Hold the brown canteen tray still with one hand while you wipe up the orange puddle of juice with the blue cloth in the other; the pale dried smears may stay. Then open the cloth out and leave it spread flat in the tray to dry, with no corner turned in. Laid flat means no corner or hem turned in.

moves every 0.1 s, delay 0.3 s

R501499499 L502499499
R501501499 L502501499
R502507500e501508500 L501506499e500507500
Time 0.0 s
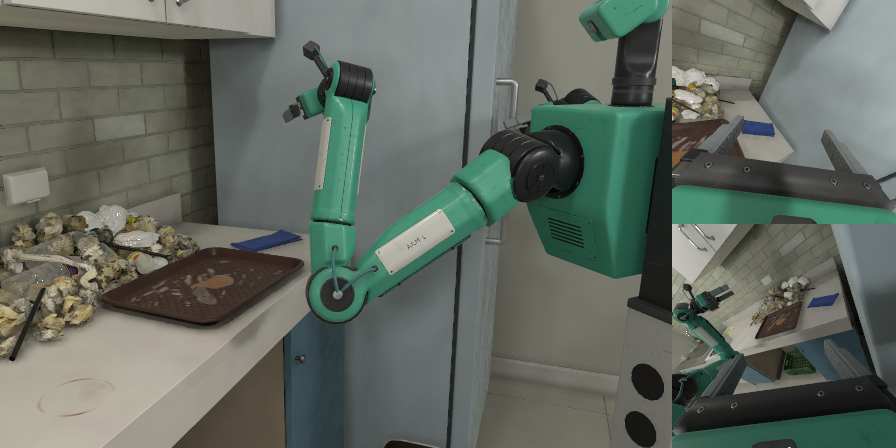C515 R602540617405530490504542591110e724573656 L486521568465526590586470542110e500594489

R502515500e501516500 L501514500e499515500
R502522499e500523500 L501521500e500522500
R501526499e502526498 L501526500e503527500
R501526499e502526498 L502525499e504527500
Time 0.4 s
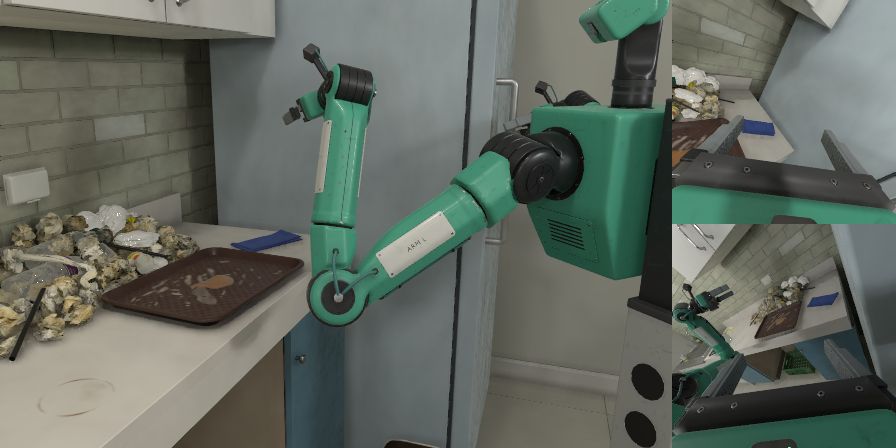C515 R602542617405530490504542591110e724574656 L486524568465526590585470542110e500596489

R501521499e501522499 L502520499e501522500
R502518499e500519500 L502518499e499519500
R502520500e500521500 L501520499e500521500
R501520500e500521500 L501520499e499521500
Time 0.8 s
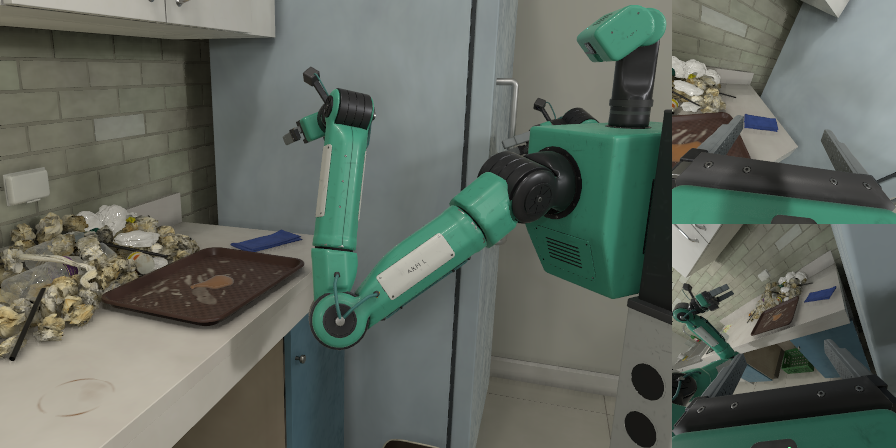C515 R602552617405530490504542591110e725584655 L486534569465526590586470542110e501606489

R501520500e500521500 L502520499e500521500
R501520499e500521500 L502519499e500520500
R502519499e500520500 L502518499e499519500
R502515499e498518502 L501514500e496515499
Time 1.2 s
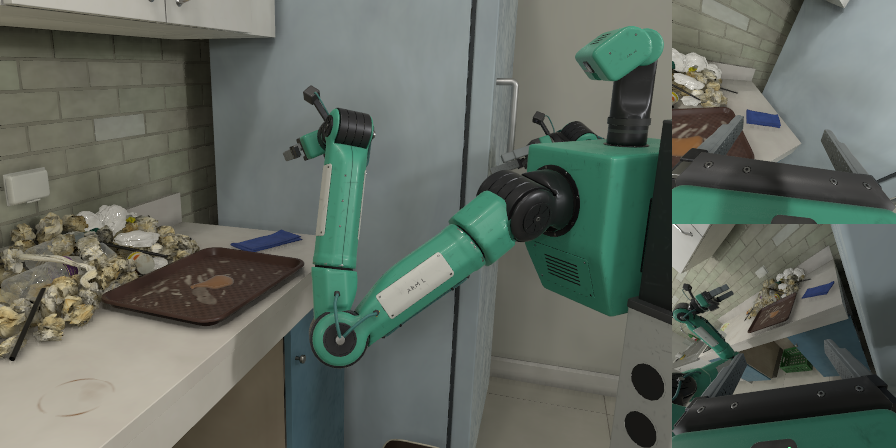C515 R602561617405530490504542591110e725593655 L486543568465526590585470542110e501615489

R501509499e497513502 L501509500e495509499
hold
hold
R502499499
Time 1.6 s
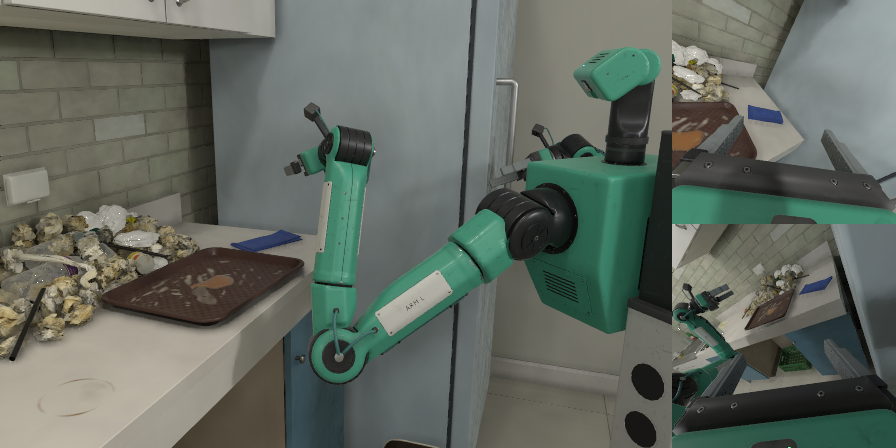C515 R602569617405530490504542591110e724602656 L486550569465526590585469542110e500623489

hold
hold
R491505494503498499460 L491510516496498500460
R481510487505497499460 L481521533492497500460
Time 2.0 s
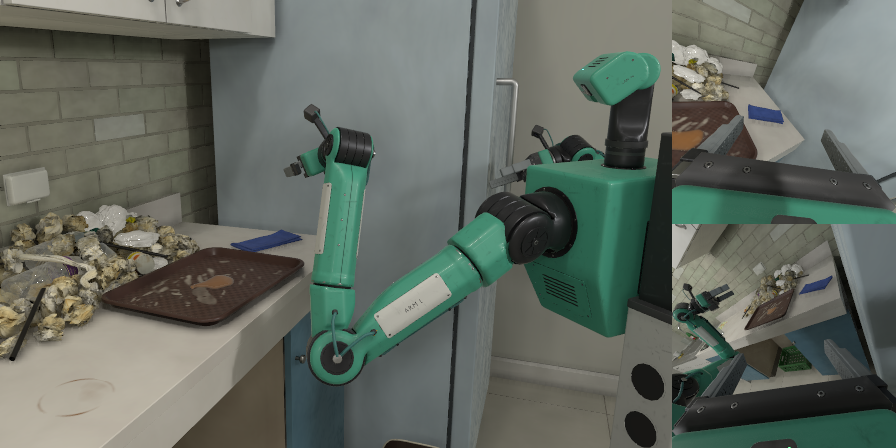C515 R602568617405530490504542591110e724602656 L486550568465526590585470542110e500623489

R474513484506496498460 L476527542490496500460
R475513483506496498460 L476527542491495500460
R476512483507496498460 L477526541491495500500
R477512484507496498471 L477526541490496500500
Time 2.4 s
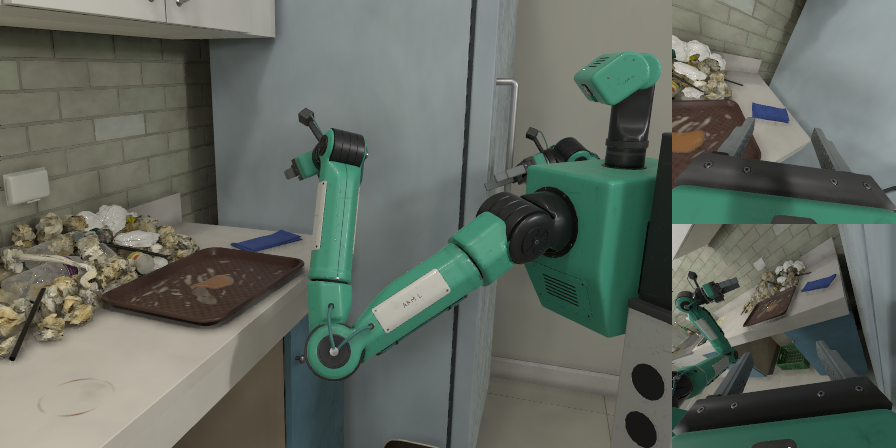C515 R597571613406532489502538592078e719603657 L481556577463532587584473546071e499621487

R477512484506496498500 L477526541490496500500
R477513484506496498500e468506500 L477526540491495500500
R477513484506496499500 L477525539491495500500e485472520
R477512484506495499500 L477525538491496500500e489492537
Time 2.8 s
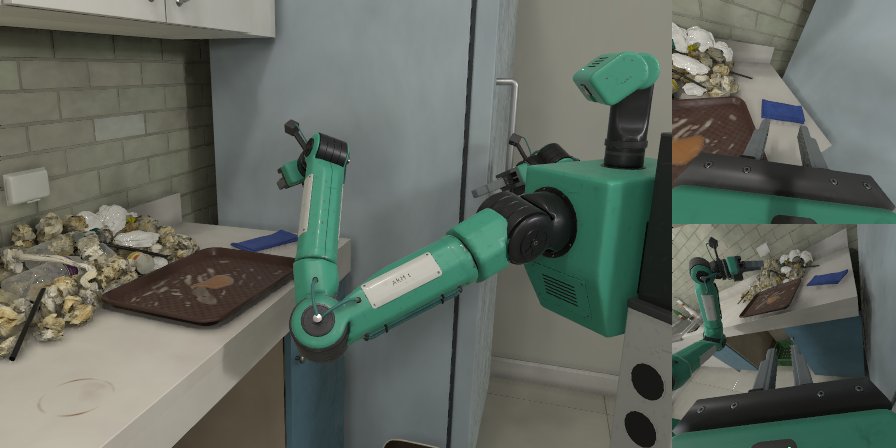C515 R586577607408536486497529596020e704603659 L471568595457545579581480555040e494610486

R477512485506496498500 L477525539491496500500e494509551
R477511485506496498500 L477525541491496500500
R477512484506496498500 L478524542491496500500
R477512484506496498500 L478525541491495500500
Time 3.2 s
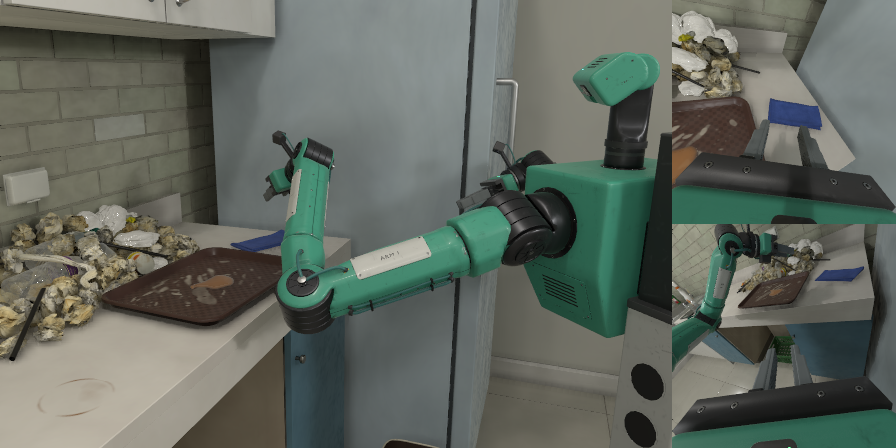C515 R576582601410539484492521597020e691605659 L461579611453555569577488563040e488599493

R477512484506496498500 L478527538491495500500
R477512484506496498500 L479530534492496500500
R476512484507496499500e473500494 L482532527
R476512484507495499500e474501493 L484533521
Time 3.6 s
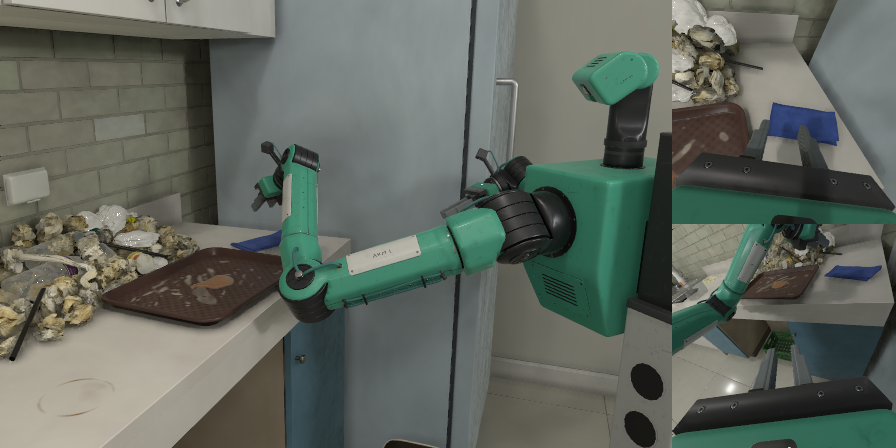C515 R564588594412544482486512598020e676603658 L449592630449565556572497569040e488604521

R477513484506495498500 L486535517
R478511485506496498500 L487535515
R486507490504498499500 L492523509
L498508503
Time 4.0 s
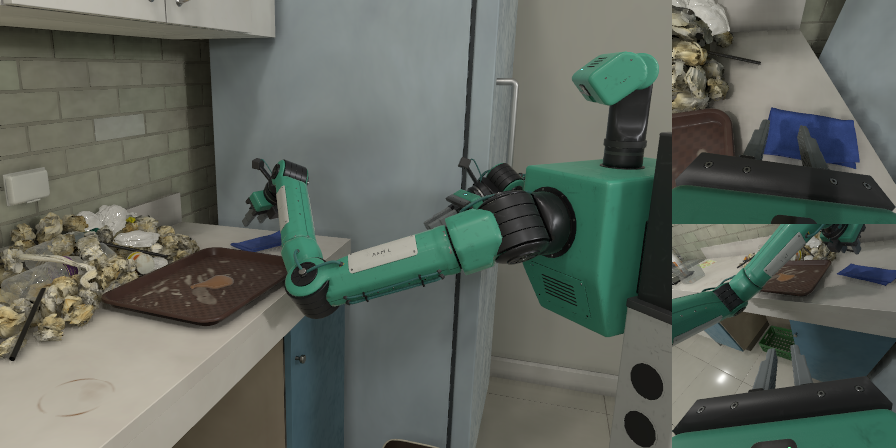C515 R554593588414548481480504598020e667603655 L442604639448567553571500570040e490607528

R502499499
hold
hold
hold
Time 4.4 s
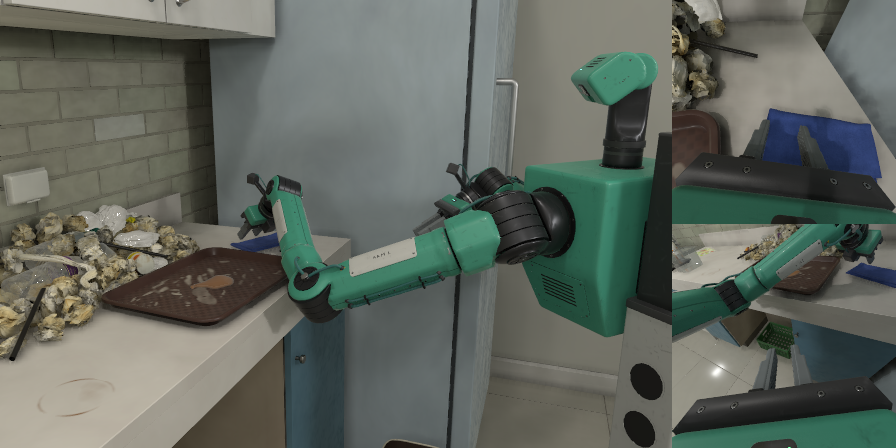C515 R549596585416550481478500597020e660601653 L439613643448567553571500570040e492610530

hold
R502498499 L502497499
hold
hold
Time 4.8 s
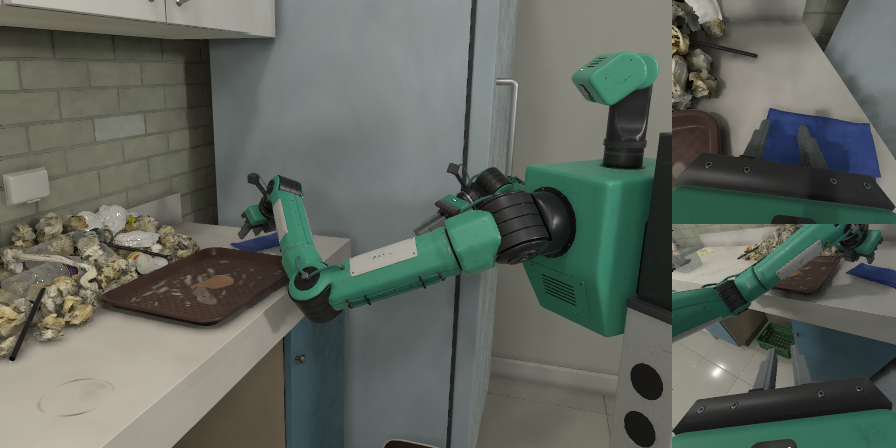C515 R549596585416550481478500597020e660601653 L439613643448567553571500570040e492610530

hold
L501500500
L501502500
L502504500
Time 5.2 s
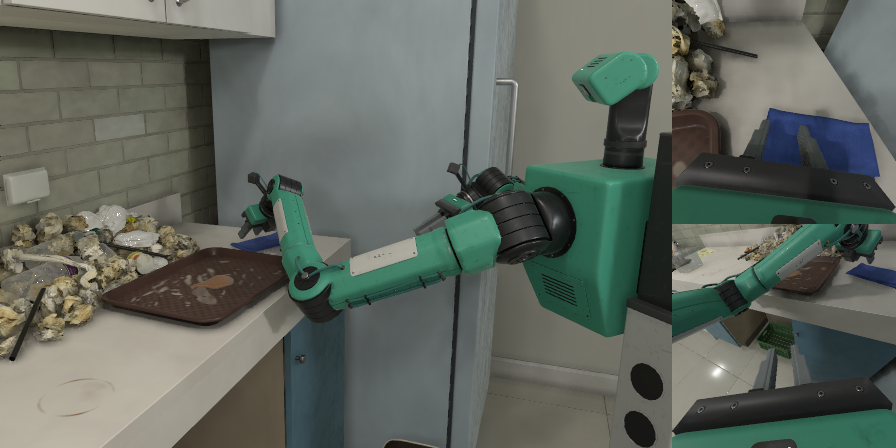C515 R549596585415550481478500597020e660601653 L439612642448567553571500570040e492610530

L502504501
L501504501
L501504501
L501504501
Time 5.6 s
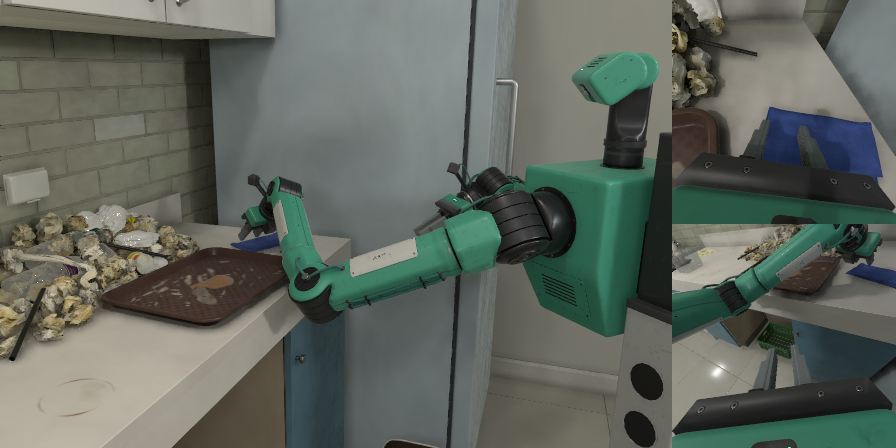C515 R549596585415550481478500597020e660601653 L440614643448567553571500570040e492611530

L502504501
L502504501
L502504501
L501504501
